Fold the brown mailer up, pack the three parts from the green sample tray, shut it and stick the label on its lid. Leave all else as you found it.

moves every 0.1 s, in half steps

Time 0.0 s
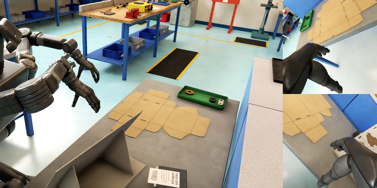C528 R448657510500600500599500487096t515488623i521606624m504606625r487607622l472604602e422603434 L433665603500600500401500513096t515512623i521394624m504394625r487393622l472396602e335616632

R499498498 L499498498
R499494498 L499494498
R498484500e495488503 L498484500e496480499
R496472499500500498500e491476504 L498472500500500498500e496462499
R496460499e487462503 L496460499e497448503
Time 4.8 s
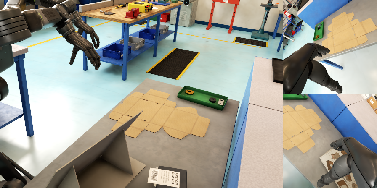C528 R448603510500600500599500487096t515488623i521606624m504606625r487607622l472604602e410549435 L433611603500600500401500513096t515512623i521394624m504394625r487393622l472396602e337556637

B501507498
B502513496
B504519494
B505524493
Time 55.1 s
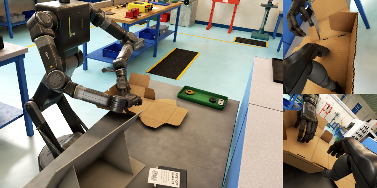C528 R503676549520588542537453580047t515515625i521577625m504577625r488578622l473580609e415635527 L486691594508599494483508598096t514513623i521394624m504396625r487393621l472397603e492626696

R540498579473500514500 L506526504504500514500m501504501
R539518581473500512500 L506526504503500512500
R538534579474500511500 L503526503t502479504
R533546568476500511500 Lm500503501
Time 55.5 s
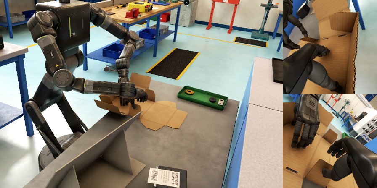C528 R510678564512596525540472587045t514517624i521577625m504577625r488578622l473580609e422634532 L486691594501600496482504598096t515512623i521394624m505396625r487393621l472397603e494623695

R526554552480500509500 L500526504501500502500
R517548534484500507500t501501501
R511532515 Lm500503501
R504514505 L501526502t501481504m500502502
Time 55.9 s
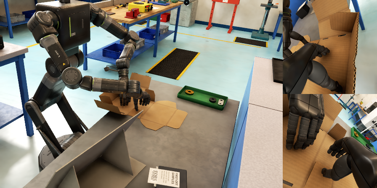C528 R514687571507599514542485590046t516516624i521577625m504577625r488578622l473580609e428634538 L486691594501600497482503598096t515511623i521394624m504395625r487393621l472397603e494623695

R500510500 Lt501482504
R497500493500496500500i500499500r500497500l500497500 L501526502t501483504m499502502
R491476475495488502500t500510499i500495500m500498500 Lt501484504
R483454453493480503500t501518497i500491499m500496500r500495500l500495500 Lt501485503m499501501
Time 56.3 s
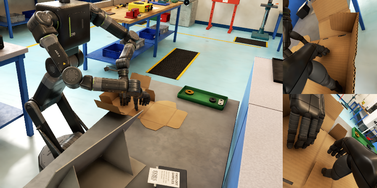C528 R513686570506599512539487591043t515519625i521576625m504577625r488576622l473578609e428633537 L486691594501600496482504598096t515511623i521394624m504395626r487393621l472397603e494623695

R476448432495474502500t502527493i500486497m500492498
R473466426496472500500i500487497m500491498r500493500l500493500
R481484443493478494500t502519493i500487497m500490498r500492500l500493500 Lt501485503m499500501
R491496465486484489500t501512495i500490498m500492499r500492500l500492500
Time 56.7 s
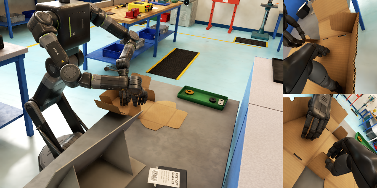C528 R508678558505600508523491597004t517544618i521561623m504567623r488569622l472571609e428628531 L486691594501600496483504598096t515512623i521394624m504396625r487393621l472397603e494623695

R496500476483488486500t500509497i500491498m500493499r500494500l500494500 Lt502485504m500499501
R496502477483490486500t500508498i499490498m500495500r500495500l500495500 Lt501486503m500498501
R497506475485490487500i499488496m500496500r500496500l500495500e485496481 Lt501488503
R498508477486490489500t499507498i499485495m500496500r500496500l500496500
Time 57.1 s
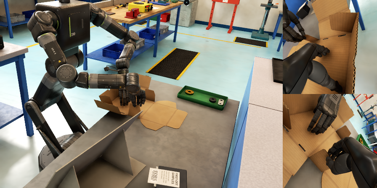C528 R507678554514599498515500599000t519550617i520562624m504560623r488562622l472564609e425628527 L486691594501600496482504598096t515511623i521394624m504395626r487393621l472397603e494623695

R501508482i500483494m500495499r500496500l500496500 Lm499498500
R501508488t498507498i500482494 Lt502490502
R499508494t498508497m500496499r500497500l500498500 Lm500497500
R494504496t497509496i499482493m500496499l500498500
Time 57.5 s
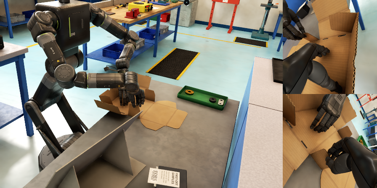C528 R507677552518598495512503599000t519549618i522561625m504558623r488558622l472560609e423627526 L486691594501600496482504598096t515512623i521394624m504395625r487393621l472397603e494623694

R487498499t497511495i498481493r500498500l500498500
R476494506
R470490511 Lm499496500
R465488516t499513494i501481493m501496499r500498500l500498500 Lt501489503m499495500
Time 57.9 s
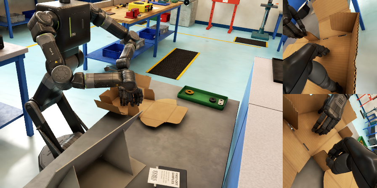C528 R503675553518598495513503599000t517547619i519560625m504557623r488556622l472558609e420628523 L486691594501600496483504598096t515513623i521394624m505396625r487393621l472397603e494623695

R462490517
R462494517t499515493 Lt501490503m499494500
R474498511 Lm498494500
Lm498494501
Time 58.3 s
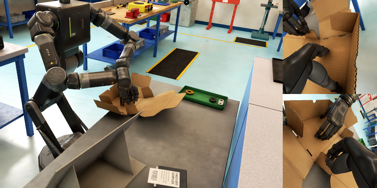C528 R498674556518598494513504599000t518546620i521559625m505555623r488554622l472556609e414629521 L486691594501600496483504598096t515513623i521394624m505394625r487393621l472397603e494624695

Rt499517491r500499500l500499500
hold
hold
R474506512
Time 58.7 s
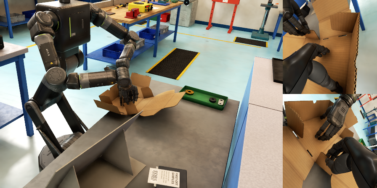C528 R497674556518598494513503599000t518546620i521559625m505555623r488554622l472556609e414630521 L486691594501600496483504598096t515513623i521394624m504392626r487393621l472397603e494624695

R455512518 Lt501490502m499497500
R444520523 Lm499498500
R447526524 Lm499499500
R452532524 Lt500490503m499500500
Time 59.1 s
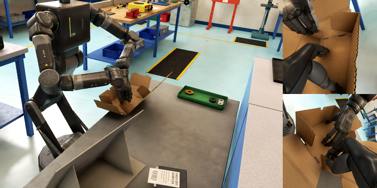C528 R488677560518598494513503599000t518546620i521559625m505555623r488554622l472556609e407632519 L486691594501600497483504598096t515513622i521394624m503390625r487393621l472397603e494623695

R459534521t499517492i499481492m500499500 Lm500501500
R469536518 Lt500491502m500502500
R476536515500500504500 Lm500502501
R488534512501506513500 Lm500503501
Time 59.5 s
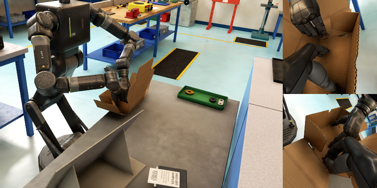C528 R483683562517598494513504599000t518546621i522559625m505556624r488554622l472556609e402635520 L486691594501600497482503598096t515514622i521394624m503391624r487393621l472397603e494623694

R499534507504510523500 L501520508
R509538505504510529500 L504502514t501491502m500504501
R512540503504506529500 L507474521t500487503i500506501m501507501r500503500l500503501e508476523
R507546501503502521500t500518491i498484494m500495498 L502436534498500501500t500489502i500508501m501512501r500509500l500504502e515456539
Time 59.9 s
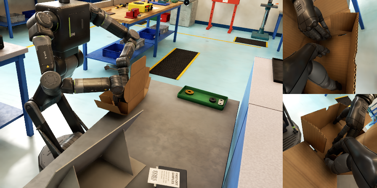C528 R484688563501600497519503598000t519545621i522558625m505555624r488554622l472556609e407635523 L486688597501600497482503598093t515504624i521398625m504395625r487395622l473399604e495622696

R503546501 L496404546499500503500t500494501i500508501m501512500r500512500l500505502
R496536502 L499396560502500504500t500498500i500505500m500505500r500505500l500503502
L506400572i500504500m500504500r500504500
L523414584503502503500t500490501i500506501
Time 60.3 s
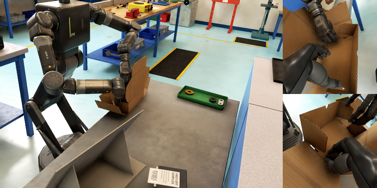C528 R484690563499600498518502598000t519545621i520558625m504554623r488554622l472556609e409636524 L486668609500600498482502598080t515500625i521405625m504404625r487404622l473405607e497610708

L535426592502502504500t500501500i500501500
L546442598t500494500i500504500m500502500
L553456603t500505499i500498500m500501500
L560472604i500498500
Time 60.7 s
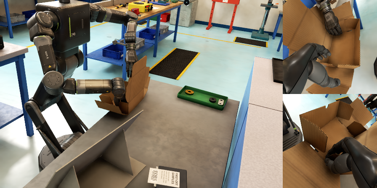C528 R484690563499600498518502598000t519545621i520558625m504554623r488554622l472556609e409636524 L495658629498600498483502598075t515497625i521407626m504406625r487405621l473405607e490596728

L564484603498500501500
L568500603
L569514600497502499500
L567534595
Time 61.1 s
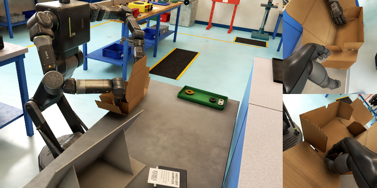C528 R484690563499600498518502598000t519545621i520558625m504554623r488554622l472556609e409636524 L508658649499600496483504599079t515500625i521406626m504406625r487405621l473405607e479589741

L563552586499502498500
L542578560501502497500
L521592532e510520489
L507570510501502497500e514514487
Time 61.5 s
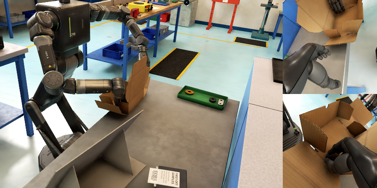C528 R484690563499600498518503598000t519545621i520557625m504554623r488554622l472556609e409636524 L515674660500600496484504599079t515500625i521406626m504406625r487405621l473405607e476590743

L504528500501502497500
L501504497
hold
L501500497
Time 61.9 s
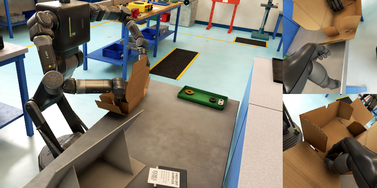C528 R484690563499600498518503598000t519545621i520557625m504554623r488554622l472556609e409636524 L515675660501600496485504599079t515500625i521406626m504406625r487405621l473405607e477591742

hold
hold
L502498495
hold
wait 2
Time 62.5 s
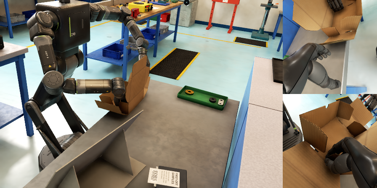C528 R484690563499600498518503598000t519545621i520557625m504554623r488554622l472556609e409636524 L515675660501600496485504599079t515500625i521406626m504406625r487405621l473405607e477591742

L483498492501488502500
L466494483501478502500
L455474463501472502500
L456454447500472500500
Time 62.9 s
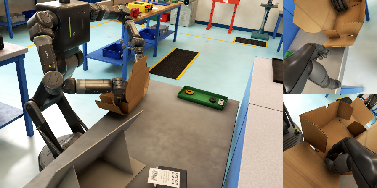C528 R484690563499600498518503598000t519545621i520557625m504554623r488554622l472556609e409636524 L508672656500600497471503596079t515500625i521406626m504406625r487405621l473405607e476590744

L459446433500470500500e504514494
L458452427500470500500e515524484
L455462419500468500500
L454468418500466500500
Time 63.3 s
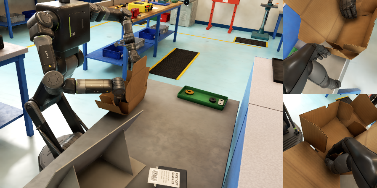C528 R484690563499600498518503598000t519545621i520557625m504554623r488554622l472556609e409636524 L499663642501600497452503588079t515500625i521406626m504406625r487405621l473405607e478593741

L459480424497468497500i500500499
L467488436493474494500
L470496443490480493500i501499499
L470498448490484493500
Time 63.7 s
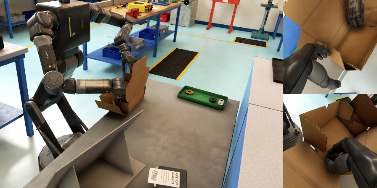C528 R484690563499600498518502598000t519545621i520557625m504554623r488554622l472556609e409636524 L492661629506600493438509578079t515500625i521407625m504406625r487405621l473405607e485604731

L469504459483486488500
L469514479478490479500e480546496
L466520493473492475500
L465522496472494473500i501499501
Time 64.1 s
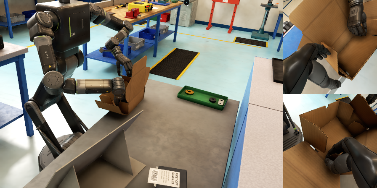C528 R484690563499600498518502598000t519545621i520557625m504554623r488554622l472556609e409636524 L486663625520596479435529570080t515500625i521405625m504406625r487405621l473405607e482613729

L465522496473494475500
L465526496473492475500
L471526493474492477500
L480526489479490477500i501502501
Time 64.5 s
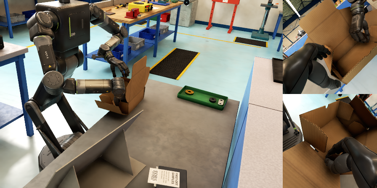C528 R484690563499600498518502598000t519545621i520558625m504554623r488554622l472556609e409636524 L481667624537585463438552559080t515500625i521403625m504406625r487405621l473405607e473624730

L487524486481488478500
L493524484482488480500i501504500
L516526473486504484500e498520481
L544526462491522489500e527488488
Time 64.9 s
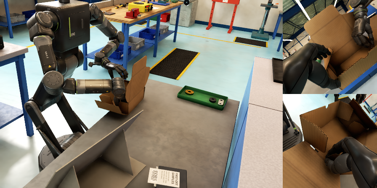C528 R484690563499600498518502598000t519545621i520558625m504554623r488554622l472556609e409636524 L481671619549575455444566550079t515500624i521406625m504406625r487405621l473405607e467632727

L549518467498524495500i500502500
Li500501500
hold
L504502498t499499500
Li500500501
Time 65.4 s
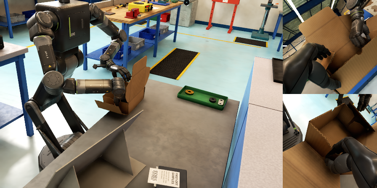C528 R484690563499600498518502598000t519545621i520558625m504554623r488554622l472556609e409636524 L486672616546574451450567554080t516501624i521407625m504406625r487405621l473405607e471629726

L505502496503502503500
L507502492510506508500
L510502489518510516500
L511502486523512518500t499499500i500500499
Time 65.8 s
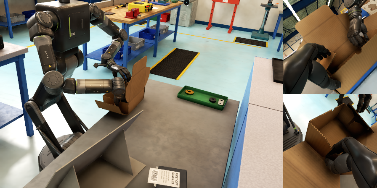C528 R484690563499600498518502598000t519545621i520558625m504554623r488554622l472556609e409636524 L486673616540579453448562559080t515501624i521407626m504406625r487405621l473405607e473627726

L511502486523514518500
L509504485523514518500i500499499
L507504486523514518500
L505508487523514518500t498497500i500499500
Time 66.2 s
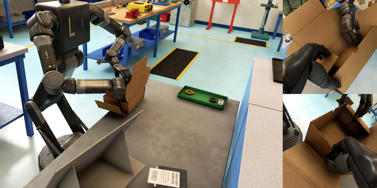C528 R484690563499600498518502598000t519545621i520558625m504554623r488554622l472556609e409636524 L487674614527589463448546572081t515502624i521406625m504406625r487405621l473405607e480622724

L504512489523514516500
L502514490524512515500
L503514492524510513500
L505516491522508514500
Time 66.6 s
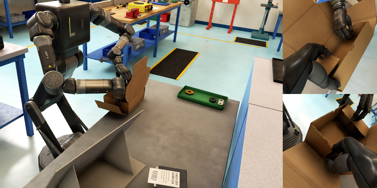C528 R484690563499600498518502598000t519545621i520558625m504554623r488554622l472556609e409636524 L487676613516596475450530582080t514500624i521406625m504404625r487405621l473405607e486618720

L506518493522506514500t499498501
L506518493521504512500e533480466
L506520495524500513500t500498501
L507522497527494516500m500502500
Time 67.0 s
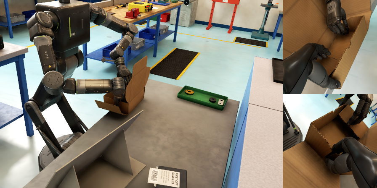C528 R484690563499600498518502598000t519545621i520558625m504554623r488554622l472556609e409636524 L487679612507599488451514586080t514500625i521406625m504406625r488404621l473405607e492615713

L508524503528490518500t500502500i500498500m500498500r500499500l500498499
L501522513524492513500r500499501
L499516518516500510500t500503500m500497500r500499501
L503512521510516507500
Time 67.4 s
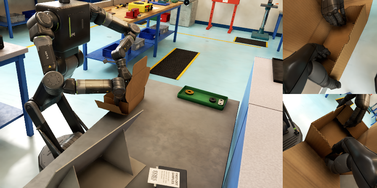C528 R484690563499600498518502598000t519545621i520558625m504554623r488554622l472556609e409636524 L487682615499600503447497585083t515502625i521404625m504404625r488399621l473402605e495613708

L509510520504530505500r499503501l500502501
L509510520503536503500r499504501
L512508517501538502500t500498500i500506501m500504500r500505500l499500500
L514506511501540502500t500492499i500512500m500510500r500501500l499496498
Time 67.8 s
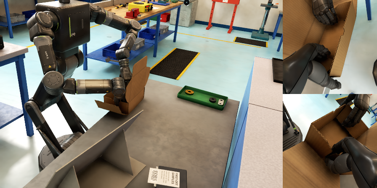C528 R484690563499600498518502598000t519545621i520558625m504554623r488554622l472556609e409636524 L488684618498600505467494594083t515503625i521405625m504404625r487400621l473402606e497607711

L519506507501542502500t500490499i500513500m500512500l499496498e519452494
L519506503501542502500t500491500i500511500m500512500e524448480
L518504501501538502500t500489500i500511500m500499500l500498499
L515504500498530501500t500488500i500505500l500498499
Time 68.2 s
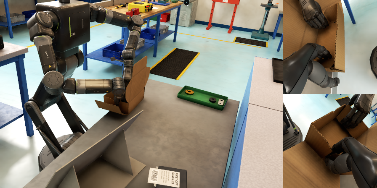C528 R484690563499600498518502598000t519545621i520558625m504554623r488554622l472556609e409636524 L491684619499600506494494600060t515491625i521420625m504413626r487400621l472398603e501598708

L513504501496522500500i500505500
L513506499496520500500t500502500i500501500m500502500r500501500
L514506496496518502500t500499500i500504500m500505500
L512506497499514503500
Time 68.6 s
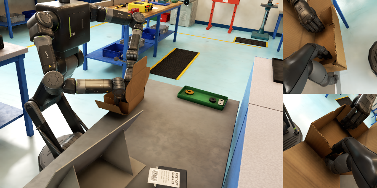C528 R484690563499600498518502598000t519545621i520558625m504554623r488554622l472556609e409636524 L493685619500600503508497600054t515486624i522422625m504411625r487401621l472396603e503593705

L509506496499512503500t501496500i499505500m500504500r500501500e508486483
L505506496499512503500t500496499i499506499m500503499r500501500e504496489
R495528498 L506508495499510503500i499506499m500504499r500502500
L506508495500510504500t500497500m500503500e501508493
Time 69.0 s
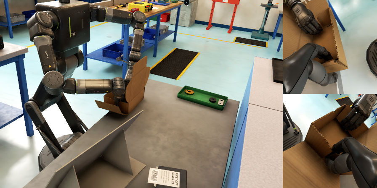C528 R484690563499600498518502598000t519545621i520558625m504554623r488554622l472556609e409636524 L494686618498600502516498599045t515481624i521426625m504416625r487402621l472396603e504591702

L505508496500510504500t500498500i500505500m500503500e498514501
L505506496500512504500t500498500r500502500e495522504
L505508498500512504500t500497500i500504500m500502500
L504508500500512504500i500504500m500502500
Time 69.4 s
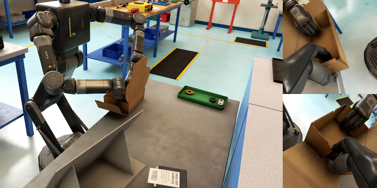C528 R484690563499600498518502598000t519545621i520558625m504554623r488554622l472556609e409636524 L495687617495600502524499597039t515479624i521429625m504419625r487404621l472396603e504594702

L504508500502512504500t500497500m500502500r500502500
L504508500502514504500t500497499i500504499m500503500
L504508498501514506500t500496499i500505499m500503500
L504508500501514506500t500495499i500505499m500503500r500502500
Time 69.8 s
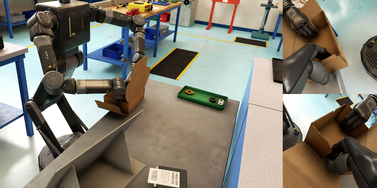C528 R484690563499600498518502598000t519545621i520558625m504554623r488554622l472556609e409636524 L495689617492600503532499595033t515475623i521432624m504422625r488406621l472396603e503598702

L504506500502512504500t500495499i500505500m500502500
L503504503501508502500t500495499i499505499m500502500r500502500
L503502503t500494499i499506499m500503500r500502500l500501500
L504502505501504502500t500493499i500507499m500503500r500503500
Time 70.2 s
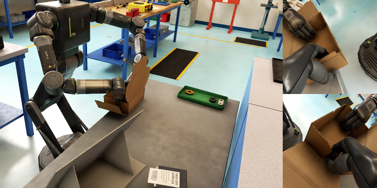C528 R484690563499600498518502598000t519545621i520558625m504554623r488554622l472556609e409636524 L495689618490599504538500593026t516470623i521434625m504425625r488408621l472397603e502601701

L506500504t501493499i500508499m500503500l500499500
L506500504500504500500t501493498i500510498m500503499r500503500
L504500505t500492498i499512497m500504499r500503500
Lt500491497i499513496m500504499r500503500
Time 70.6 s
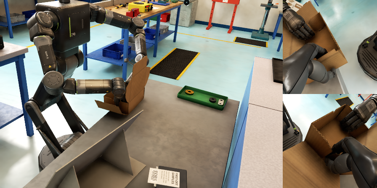C528 R484690563499600498518502598000t519545621i520558625m504554623r488554622l472556609e409636524 L496689618490599504540500592020t516466622i521435625m504429624r488412621l472396602e502601702

Lt500491498i499514496r500503500
Lt500490497i500515496m500503500r500503500
Lt500490497r500503500
Lt500488496i500516495m500503500r500503500
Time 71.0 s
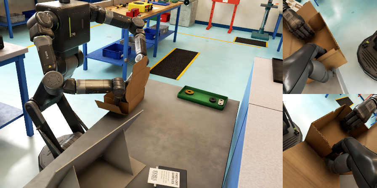C528 R484690563499600498518502598000t519545621i520558625m504554623r488554622l472556609e409636524 L496689619490599504540500592015t516465622i521436626m504433624r488415621l472396602e502601702

Lt500487495i499517494r500503500
Lt500486495i499518494m500503499r500504500
Lt501485494r500504500
L503498503t501484494i499519493r500504500l500501501
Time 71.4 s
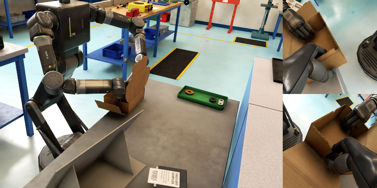C528 R484690563499600498518502598000t519545621i520558625m504554623r488554622l472556609e409636524 L496689619490599504540500592013t516464622i521437625m504435623r488419621l472396602e502601702

Lt501482494i499520493m500502500r500504500
L503500503t501482493i499521492m500503499r500504500
L503500503i499522492m500504499r500504500l500501501
Lt501482493m500504499r500504500l500502501
